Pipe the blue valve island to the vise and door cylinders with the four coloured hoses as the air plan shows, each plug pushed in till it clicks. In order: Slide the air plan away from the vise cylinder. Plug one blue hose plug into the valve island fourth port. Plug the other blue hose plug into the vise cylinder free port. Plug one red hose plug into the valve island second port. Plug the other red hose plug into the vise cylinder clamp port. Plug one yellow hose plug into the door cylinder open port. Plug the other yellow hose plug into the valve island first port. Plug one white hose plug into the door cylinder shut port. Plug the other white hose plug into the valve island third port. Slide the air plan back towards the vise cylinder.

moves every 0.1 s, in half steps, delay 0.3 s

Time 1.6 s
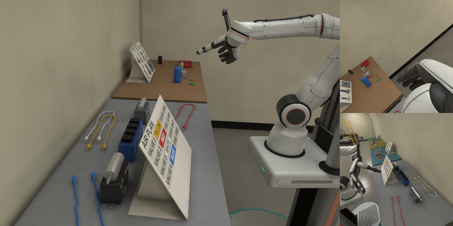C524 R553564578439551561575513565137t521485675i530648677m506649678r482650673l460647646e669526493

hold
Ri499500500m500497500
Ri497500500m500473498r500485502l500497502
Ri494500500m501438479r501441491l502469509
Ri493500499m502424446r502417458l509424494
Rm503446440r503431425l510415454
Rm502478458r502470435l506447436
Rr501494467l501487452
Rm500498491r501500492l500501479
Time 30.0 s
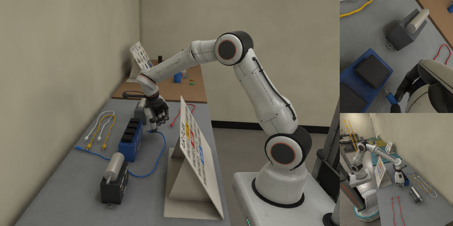C524 R488653531518593468505532595000t525552654i527579655m509564589r486561579l469559572e553537463

hold
R495496498501490504500t504519489i503484491
R488496496500480506500t503516491i502486493
R487496494500476506500t503515492i501488494
R490498495500478506500t503513493i501489495
R492498496500488506500i502490496
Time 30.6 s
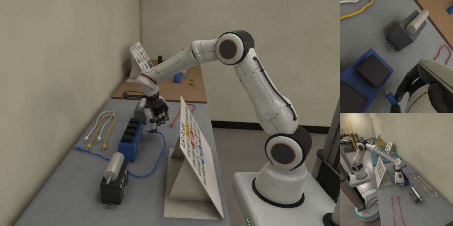C524 R487653531517594469502531595000t525552654i527579655m509564589r486561579l469559572e553536462

Rt502512494i502491496
Rt501511494
R504496499i501491496
hold
R499496498t501510495i501492496
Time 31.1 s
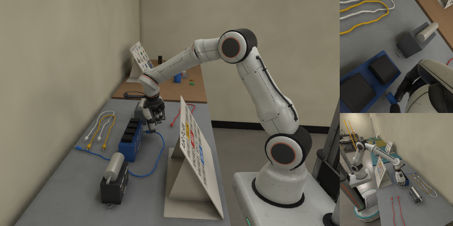C524 R484653530518594472487531594000t526551654i526579656m509564589r486561579l469559572e555535461

R495494498
R493494498
R494496500
R494500500
R496500499500498500500
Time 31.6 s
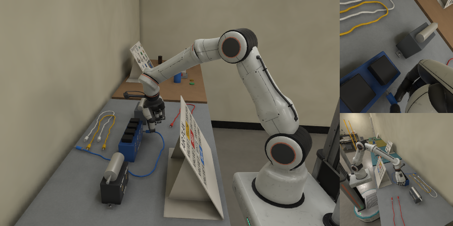C524 R483652530517594472487531594000t526551654i526579656m509564589r486561579l469559572e555535461

hold
R500498500
hold
hold
R502500499t502513493i502490495m500500501l500500501
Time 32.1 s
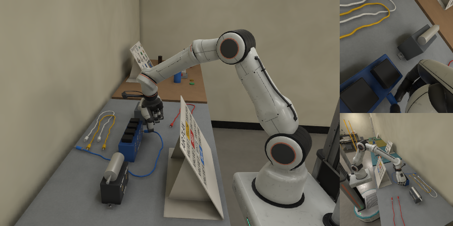C524 R482653530518594472486531594000t526551654i526579656m509564589r486561579l469559572e554536462

R501500502t503520489i504483491r500500501
R499502504t503523487i504481489r499500500
R499502504t503525486i504479488
R497500503l501500500
R492498501m500500499r500501499
Ri504478487
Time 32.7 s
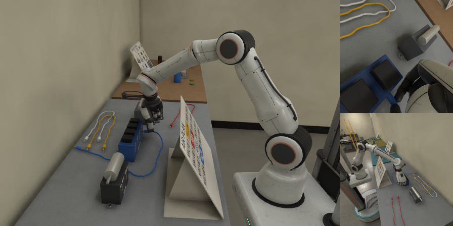C524 R482653531518594472486531594000t525551654i526579656m509564589r486561580l468559573e553536462

hold
hold
hold
R490496497
R485494495
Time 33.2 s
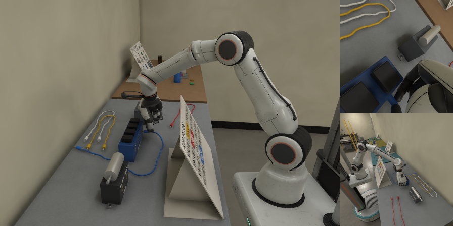C524 R481654532517594472487531594000t524552654i526579656m509564589r486561580l469560572e553537463

R483492495
R482492496500500500500
R480496497
R482500496
R483498495
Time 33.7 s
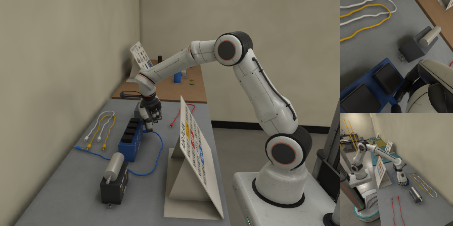C524 R480653532518594471487531594000t523552655i526579657m509564589r486561580l469560572e552537463

Rt505524486i505477485
R490494495
hold
hold
R499496498
R507498502
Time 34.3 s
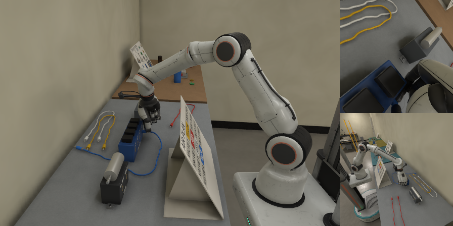C524 R478653532517594471487531594000t523552655i526579657m509564589r486561580l469560572e551538463

hold
Rt503519490i504483489
Rt501507497i501494497
Rt500499500i500501500
Rt500499500
R502500499t500498500i500502500
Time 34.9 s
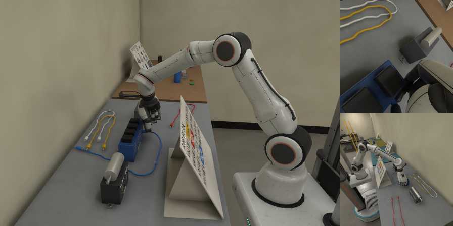C524 R478653532517594472487531594000t524551655i526579656m509564589r486561580l469560572e551538463

Rt500498500i500502500
Rt500495500i499507500m500499503r500499502l500499502
Rt500489500i498511500m500499508r500500505l500500504
Rt501491500i499509500m500497510r500499506l500498505
Rt500497500m500499510r501495506l501497508
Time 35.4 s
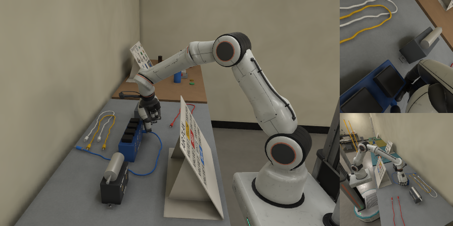C524 R479654532518594472487531594004t524548655i526583656m509563589r486561580l469559573e551538464

Rt500501500m500500508r500496506
R502486499t500499500i500503500m500501506r500499506l501498504
R504462499r500501505l501500502
R505436496503504501500r500500503l501500502
R506416493506508504500r500500502
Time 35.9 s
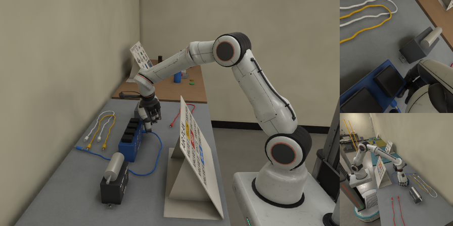C524 R479654532518594472487531594015t524541655i525592657m509561603r486556589l469556582e551538464

R496410489511510507500
R471414479512510509500
R444432469512506509500
R420462463510504509500
R408488459508502510500
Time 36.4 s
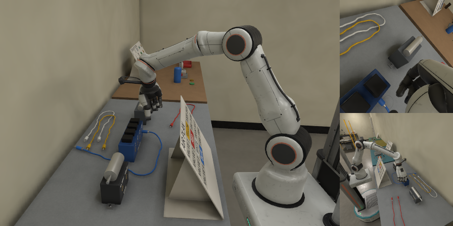C524 R478634531512596477491525597018t524539655i525594657m509562605r486557594l470556584e557532458

R405506460508502510500
R405512460508502510500
R406520460507500512500
R408524459507498512500
R409526461507500512500
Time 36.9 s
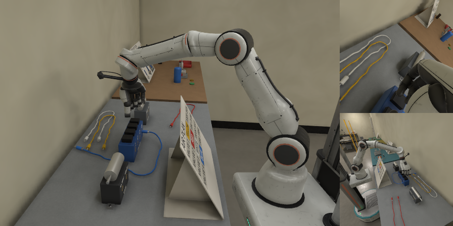C524 R454628522503599485493515599018t524539655i525594657m509562605r486557594l470556584e550534454

R409530461507500512500
R411536460507500514500
R415542461507498514500
R420548461507498512500
R426554465507500512500
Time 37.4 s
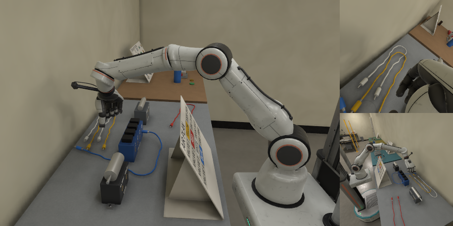C524 R426637511493599492492507599018t524539655i525594657m509562605r486557594l470556584e533548451

R436556470507500512500
R453552477
R474546488502500506500
R490536495502498506500
R497520499
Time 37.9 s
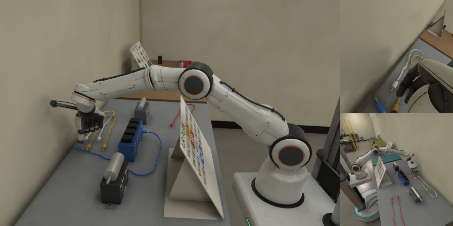C524 R407650503485599497492502600018t524539655i525594657m509562605r486557594l470556584e523560448

hold
hold
hold
R503502501
R503506501
R503510501
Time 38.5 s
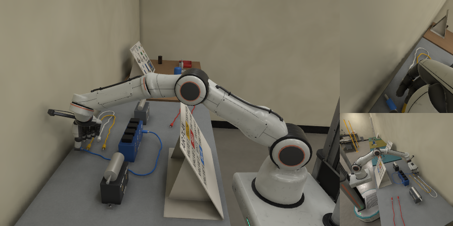C524 R405656503483598498491500600018t524539655i525594657m509562605r486557594l470556584e520565447

R501510502
R501508502500498500500
R501508502
R503508501
R503508501500498500500
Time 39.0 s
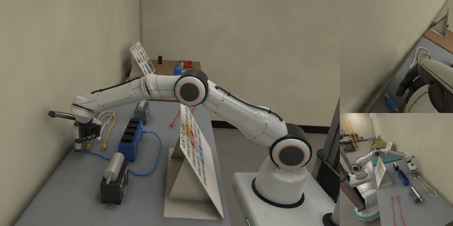C524 R405659503483599498491500600018t524539655i525594657m509562605r486557594l470556584e520566448

R502508499
R502508499
R502506499
R502502499
R502502499
